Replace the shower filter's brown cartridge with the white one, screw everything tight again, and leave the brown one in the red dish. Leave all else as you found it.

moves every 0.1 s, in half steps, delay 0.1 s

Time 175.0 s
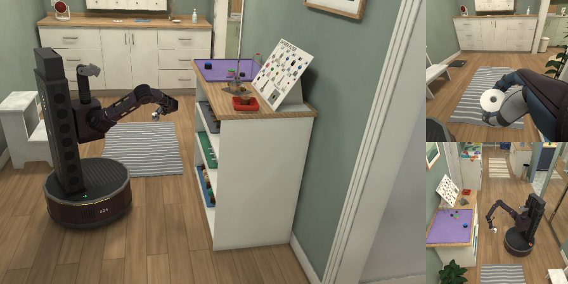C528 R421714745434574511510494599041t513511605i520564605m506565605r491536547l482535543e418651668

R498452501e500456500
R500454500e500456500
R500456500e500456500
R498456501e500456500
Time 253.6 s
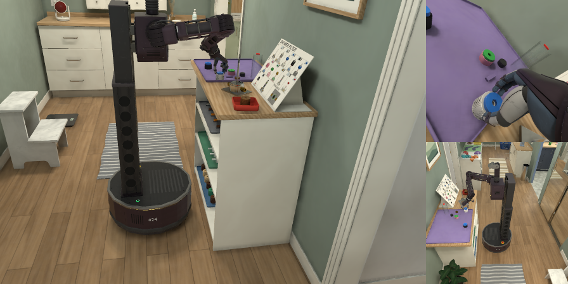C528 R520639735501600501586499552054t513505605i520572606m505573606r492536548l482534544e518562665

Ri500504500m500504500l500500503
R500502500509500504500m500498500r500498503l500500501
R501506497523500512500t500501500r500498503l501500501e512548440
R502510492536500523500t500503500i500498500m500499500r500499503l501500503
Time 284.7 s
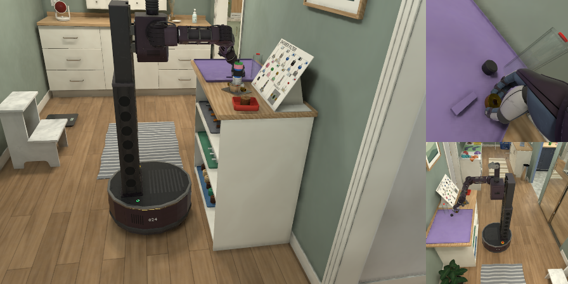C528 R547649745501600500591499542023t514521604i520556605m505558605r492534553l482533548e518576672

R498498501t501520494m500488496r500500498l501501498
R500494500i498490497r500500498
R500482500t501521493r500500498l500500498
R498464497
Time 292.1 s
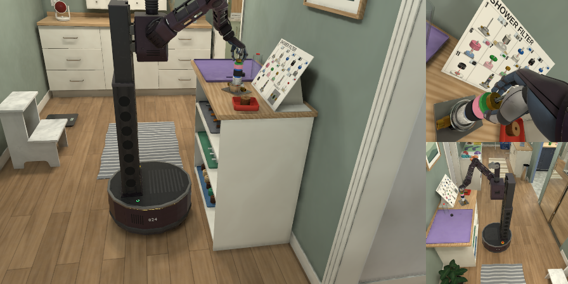C528 R542609692504600496600496503041t513513604i520566605m506567606r491535549l482534544e504534632

R500498496500382500500i499501500m500499500r500499503l500499503
R497498499500396500500t500501500i500498500r500500503l500500503
R497498502498404501500r500500502l500500502
R499498503501410502500
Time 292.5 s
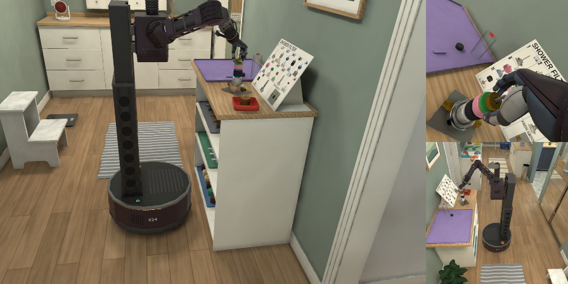C528 R541609692506600498571497571041t513513604i520566605m506566606r491534553l481533548e502545614

R503498501501414502500r500500502e508564470
R503498501501414502500l501500501e522596478
R502500499497404504500r500500501e532602500
R500500500497392504500t500505500i500496501m500495500
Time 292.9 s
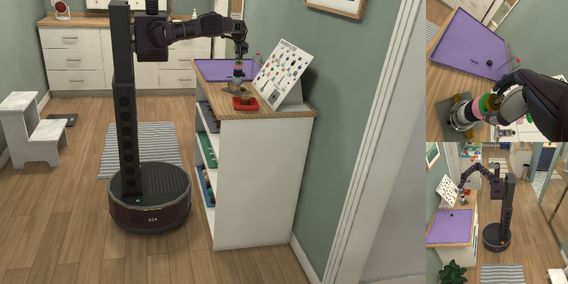C528 R541608692504600501518499598040t513513604i520566605m506566606r491534555l482533550e505560611

R499500503498382505500i500490501m500494500
R499500503498380505500t500509500i500488500m500490500e543508581
R499500503499416503500t500505499i500497499m499496499e531484568
Rt502520494i499493497m499490496r500500498l500500499
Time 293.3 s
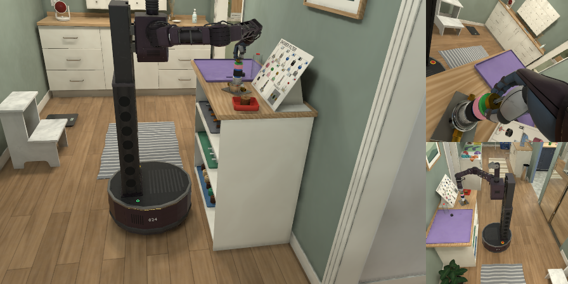C528 R541609693499600502446498584026t513519605i520557606m506558606r491534555l482533550e513564624

Rt504535484i498485494m499484492l500500498
R497498499499508498500t504538482i498481494m499482492r500500498
R497498502497548499500t504537482i497481493m499480491r500500498l501500498e480484465
R497498502497594499500r500500498l501500498
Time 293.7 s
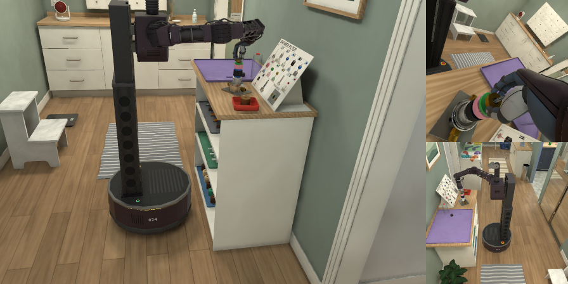C528 R541609692500600501454499589022t513522604i521556605m504557605r491534553l482533548e512563622

R497498502500614500500t503532486i497485495m501483493r500500498e455462431
R499498503502614499500t502530487i499485495m502484494r500500498l500500498
R499498503502604499500t501529488r500500498l500500498e461430476
R499498503502594499500t501527489i498488496m500486494r500500498
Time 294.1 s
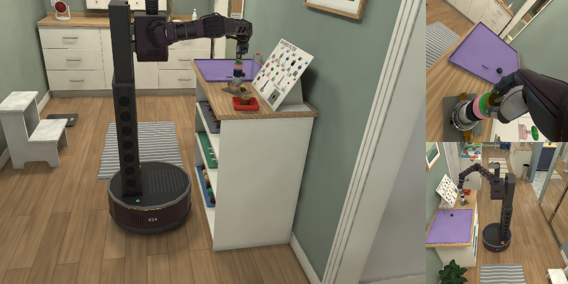C528 R542609692501600500528499596022t513522604i520556605m505558605r492534551l482533545e504553612

R497498504500586500500t500522492i498491497m500488495r500501498l500501498
R497500504500586500500t500516495i498494498m501491497r500501498e493466513
R499500503500592500500t500514496m501492497e513510511
R501498502500600500500t501516495i499492498m500489496r500501498l500501499e526522522
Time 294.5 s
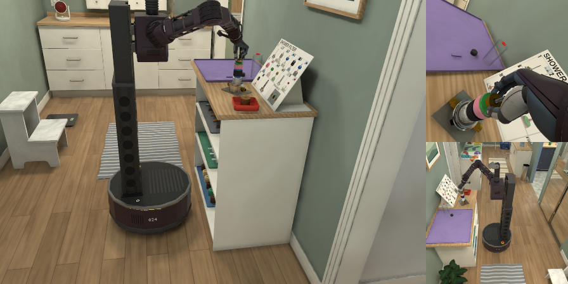C528 R542609692501600500577499564023t511522604i520557605m505559605r492535548l482534544e502545615

R501498502500612500500t502520494i499490498m500487496
R499500503500622500500t502524492i498488497m499485495e527458593
R497500504500628500500t503528489i498486496m499484494e510416632
R497500504498628501500t503527489i498488496m499485494r500501500e485396662
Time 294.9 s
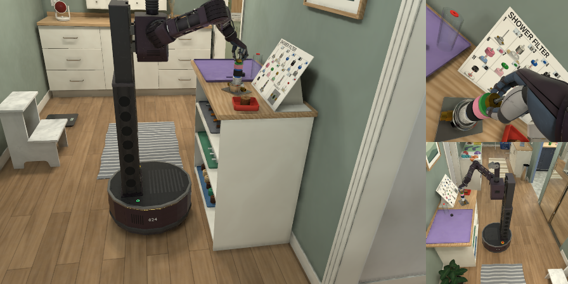C528 R542609691500600500599500488022t512522604i520556605m505558605r492536547l482535543e507539631

R498500501497630499500t502525491i498489497e472412667
R499500498499628498500t502520493i498491497m500488495e477454643
R497500499499590498500t501509498i499496499m500495499
R497500499500536500500t500499500i500501500m500501500r500499500
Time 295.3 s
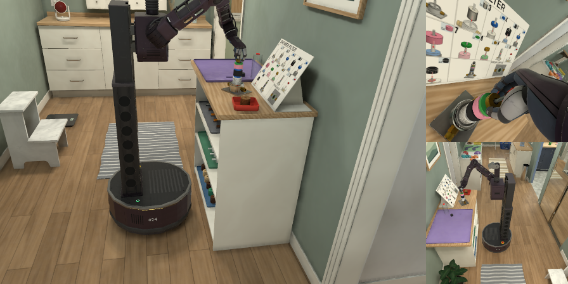C528 R542609690501600499560499420023t512522604i520557605m504559605r492536547l482535543e503527658

R497500499500466500500t500497500i500502500m500503500
R496500500500412500500t500496500i500504500m500505500e489484440
R494500501501380502500t500492500i500508500m500508500r500500501l500500502e496502395
R494500501501370502500t500492500m501504500r500499505l500499503e512546353
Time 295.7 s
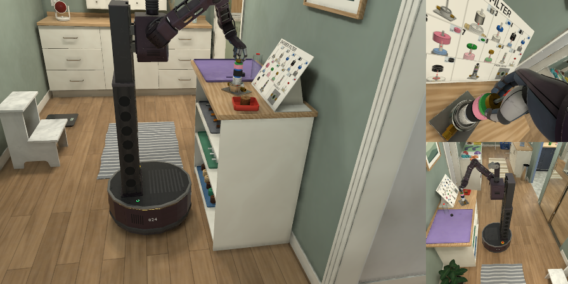C528 R542609691500600499594500465036t512516604i520563605m504565605r492535548l482535544e502526648

R497498502503368501500t500495500l500498505e518590332
R498498501502370499500t500499500r500499503
R499498498501382497500r500500502l500500503
R497496502501394497500r500500502l501500501
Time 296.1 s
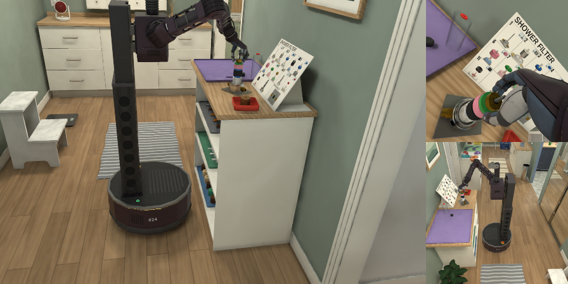C528 R542609691500600499592500539040t512513604i520566605m505565605r492534552l482533548e503540621

R497496504503404498500l501500501e488546442
R501496502504406500500r500500502l500500501e500564452
R502498499502408499500l500500501e511584462
R500498500502408499500l500500501e521598479
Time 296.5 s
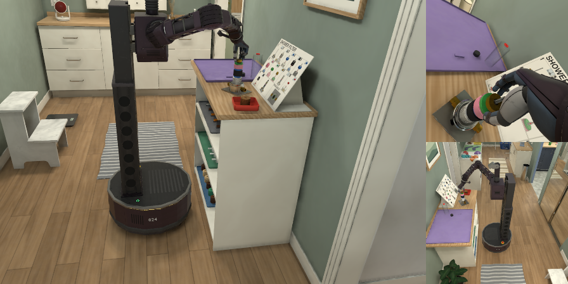C528 R542609692501600500550500587040t512513604i520566605m505565605r492534554l482533549e503551612

R498498501500396500500r500500501e532606505
R500498500501384502500t500505500i500494500m500495500
R500500500503374501500i500490500e545542564
R499500503503378501500t500510500i500489500m500490500e539496579
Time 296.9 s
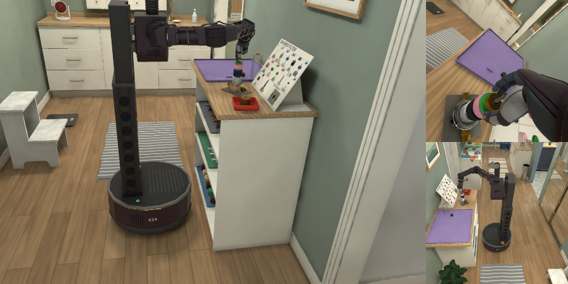C528 R541609692500600501476499597033t512516604i520561605m505562605r492534555l482533550e510567617

R498498505502420499500t501506499i500498500m500497499e523476558
Rt502520495i499493498m500491497r500500498l500500498
R497498499t504538482i497484494m499484492
R497498499499510498500t507549467i497475488m499477487r500500498l501500498
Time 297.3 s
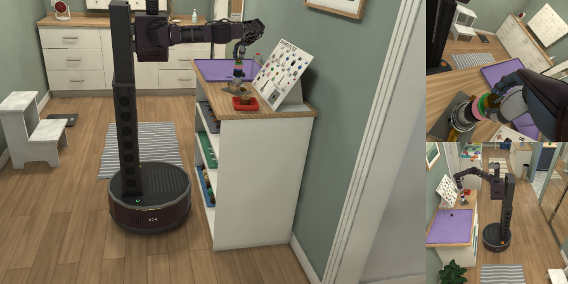C528 R541609693500600502444498583023t513522604i520557605m505558605r492534554l482533548e513564624

R499498503497552499500t505542475i497479491m499479489r500500498l501501498e482488464
R498498505497596499500t503537481i499479492m500480491r500500498e461470435
R497498504500618500500i502477492r500500498l500500498
R497498504502620499500t499538479m501480492r500500498l500500498e454442450
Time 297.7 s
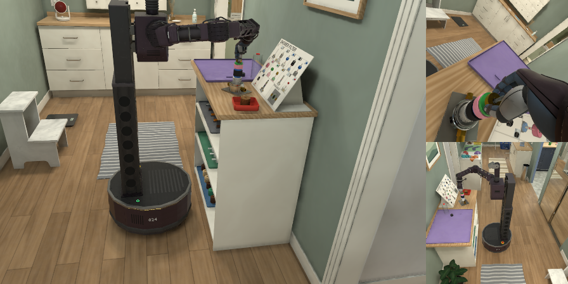C528 R541609693500600500494500600021t517523604i518557604m503556604r492534552l483534546e508559615

R499498503502608499500t499537481i499481494m501482493r500500498
R499498503502596499500t497531486i499485495m501485494r500500498l500500498e470422500
R499500503500588500500t497524491i499489497m499488496r500500498e484444513
R499500503500590500500t496516495i499493498m501491497r500500498l500501498e501486511
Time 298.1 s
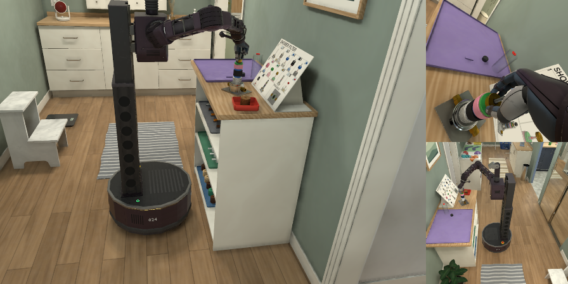C528 R542609692501600500559499581022t512523604i521556605m505558605r492534549l482534544e502546613

R501500502500598500500t498511497i499497499m500493498e518516515
R503500501502604499500t500506499i499499500m500495499r499501499
R503500501500614500500t501506499m500493499
R499500503500622500500t501512497i498495499m500491497e520438610
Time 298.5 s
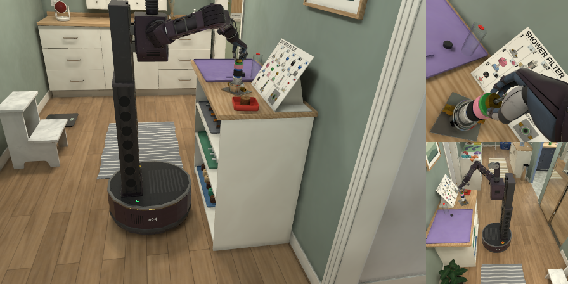C528 R542609692501600500597499523024t511521604i521557605m506559605r492535548l482535543e506546621

R499500503500628500500t502520494i498491498m499487496r500501500e500400647
R498500501497630499500t503524492i498489497m499486495r500501499e476390669
R499498498497632499500t503526490i498488496m499485494e476430658
R497498499499614498500e484472619
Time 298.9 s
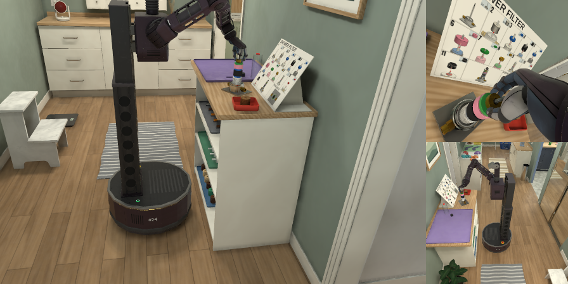C528 R542609691500600499572499431022t511522604i521556605m506559605r491536547l482535543e504529651

R497498499500570500500t503524492i498489497m499486495
R496498497500528500500t503522492i498490497
Rt503518495i498493498m499489497
Rt502518494m500490497
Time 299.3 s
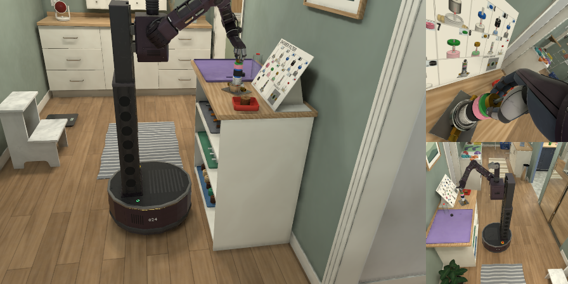C528 R542609690500600499556499417023t512522604i521556605m505558605r491536547l482535543e503528659

R496498500500500500500t500516495i498494498m500491497
hold
Ri499493498
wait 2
R497500502500494500500t500508498i499497499m500495498
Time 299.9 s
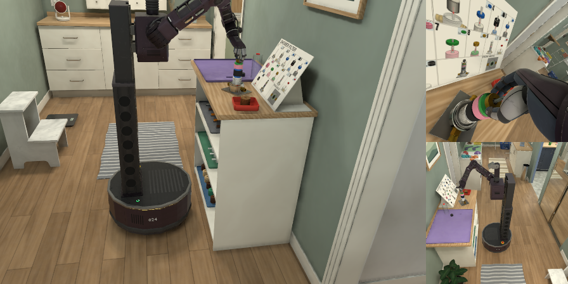C528 R542609690500600499555499417023t513522604i520556605m505558605r491536547l482535543e503528659

R497500502500484500500t499500500i499500500m500499500
R497500502500444500500t500498500i500502500m500502500
R497500502502402499500t499496500i500504500m500504500
R494500501501376502500t499492500i500508500m500508500r500500501l500500501e498508386
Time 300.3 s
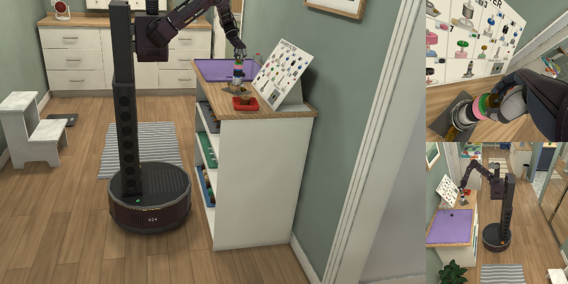C528 R542609691501600499580499440028t513519604i520559605m505560605r491536547l482535543e503527652

R494500501501370502500t499492500r500497503l501498502e512554349
R497500502503368501500t500495500m500503500r500498505l500499504e513592335
R500498500502370499500t500499500r500499503l500499503
R500496500501382497500r500500502
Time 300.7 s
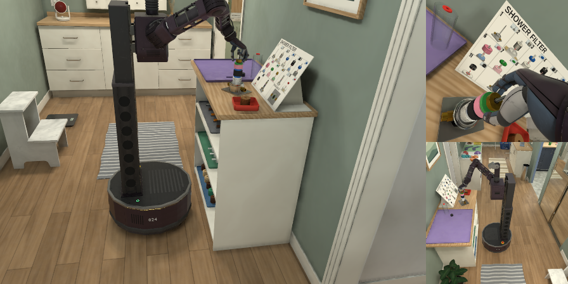C528 R542609691500600499597501524041t512512604i520565605m505566605r492534551l482533546e504539624

R497496502503394496500r500500502l500500501
R497498504503402498500l500500501
R501498502502406499500l500500501e503564457
R503498501502408499500r500500502l500500501e516590468
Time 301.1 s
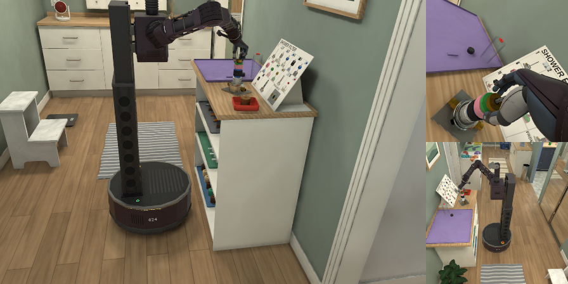C528 R542609693501600499559500580040t512513604i520566605m505566605r492534553l482533547e502548613

R502500499502404499500l500500501e525606484
R502500499503394501500r500500502l501500501
R500500500501380502500t500505500i500491500m500495500l501500502
R499500503500374500500i500490500e544532570
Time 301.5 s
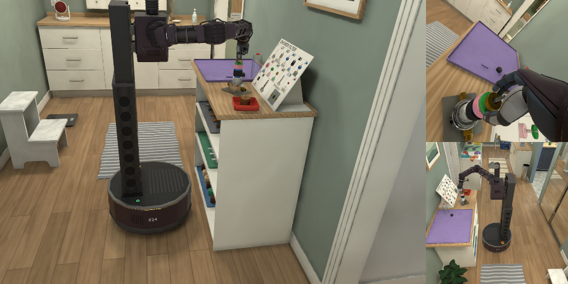C528 R542609692500600500491500600038t512514604i520564605m505565605r492533555l482533549e508565615

R497498504502388499500t500512500i500489500m500488500e538502575
R497498504502434499500t501512498i499497499m500494498e521484550
Rt503525492i498490497m499489496r500500498l500500498
Rt505542477i497480491m499482490
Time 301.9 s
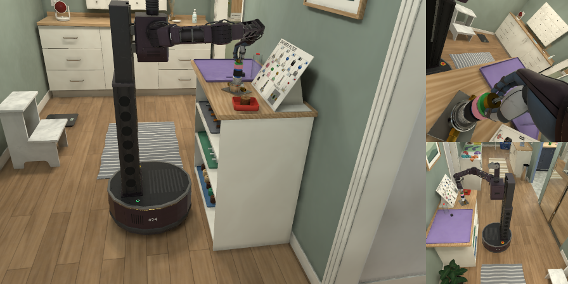C528 R541609693500600502444498583025t513521604i520558605m505558605r492533555l482533549e513564625

R497498502500522500500t505544474i497477490m499480489r500500497
R497498504497568499500t506543474i497474489m499476488l501500498e475484452
R496496505497604499500t505541477i498476491m499478490r500500498
R496496505499618498500t503538480i498478492m499480492r500500498l501500498e452452435
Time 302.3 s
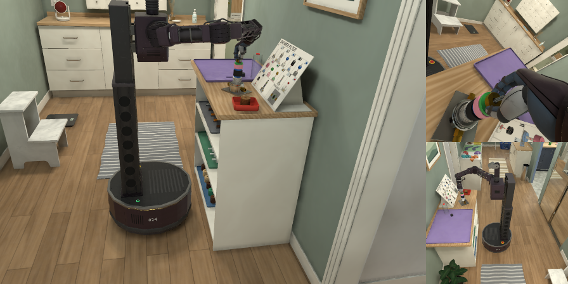C528 R541609693500600500480500598022t513522604i522556605m507558604r492533552l483533547e509562617

R495498503502614499500t503533484i496484495m497483493r500500498l500500498e456434458
R496498505503602498500t503526490i496489497m498487496r500500498
R499498503503592501500t501518494i499492498m502491497r500500498l500500498
R497498504501588502500t501512497i499496499m502494498r500500498e486454512
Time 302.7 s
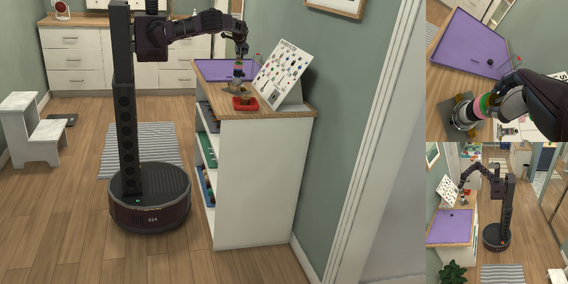C528 R542609692501600500556499583023t512522604i520557605m505558605r492533550l482533544e502549613

R497500504500592500500t500509498i499497499m501495499r500501498l500501498e505494513
R497498504500600500500t501506499i500498500m500496499e520510523
R499498503500610500500t503508498i499497499m500494498
R500498504499620498500t504514496i499493498m499491497r500501500l500501500e530470582
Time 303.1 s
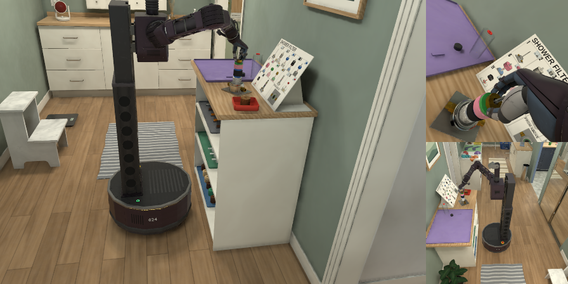C528 R542609692500600500596500528024t511521604i520557605m505559605r492534548l482534543e505547618

R498500505499626498500t503519494i498490497m499488496e515428622
R497500504497630499500t504526491i498488497m499486495e493398655
R498500501497630499500t505530487i498485495m500483493r499501499e474400670
R500498500497632499500t505531487e479444651
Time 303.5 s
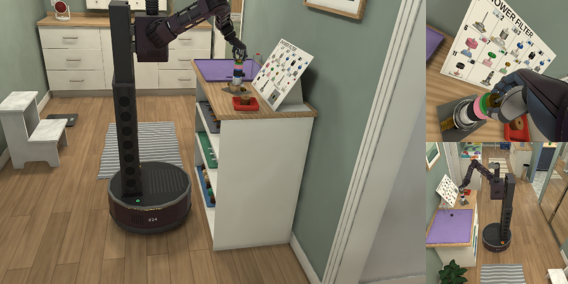C528 R542609691500600500588499453022t512523604i520556605m505559605r492535548l482535543e505530646

R497498499498604501500t502516495i499492498m500491497e490480604
R498498501498554501500t500499500i499500500m499500500r501499501
R496498500498488501500t500497500i499503500m499502500
R496498500500426500500t500496500i500505500m500504500
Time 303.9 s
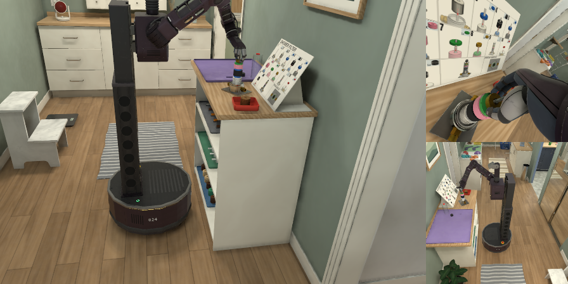C528 R542609690500600499563499422026t511520604i520557605m504560605r492534548l482535543e503528658

R493498499501388502500t500493500i500508500m500507500r500500502l500500501
R494500501501374502500t500493500m501505500r500500503l500500503e506532368
R495500503500370500500t501494500r500499503l500498504e518582339
R499500498500372500500t501498500r499499505l500499502e508596342
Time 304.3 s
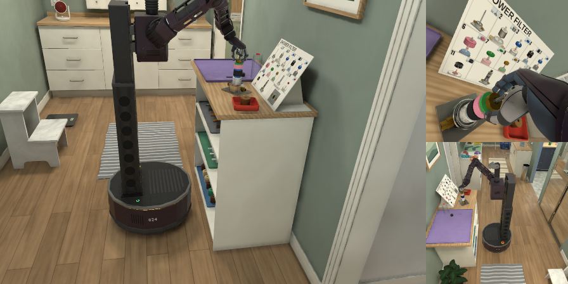C528 R542609691500600499600500492039t512513604i520565605m505565605r492534551l482535546e504533634

R501498497502378499500l501498504
R497498499502390499500r499500503
R497498502502398499500l500500501
R499498503502404499500r500501501l500500501e496548456
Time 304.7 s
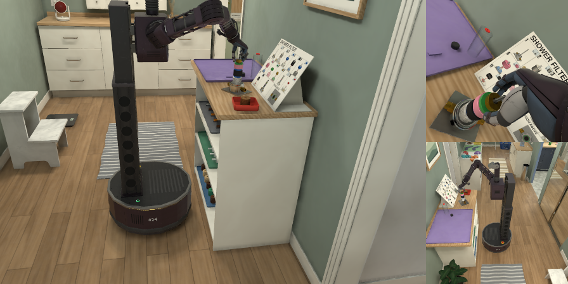C528 R542609692500600499576500565040t512513604i520565605m505565605r491533555l482533549e502544615

R501498502502408499500l500500501e509576463
R500500500502410499500e520596478
R500502500501400502500e530606500
R500500500501386502500t500504500i500497500m500496500
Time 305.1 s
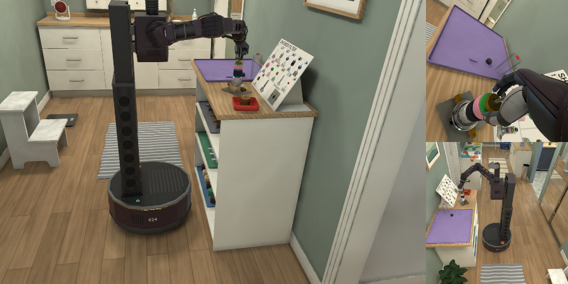C528 R542609692501600500522500598040t512513604i520565605m505565605r491534556l482533550e505561611

R498500501501376502500t500505500i500495500m500495500
R499500503502376499500t500508500i500492500m500492500e541504578
R497500504502412499500t500504500i500499500m500498500e529480564
R497496504500458500500t502519495i499492498m500491497r500500498l500500499
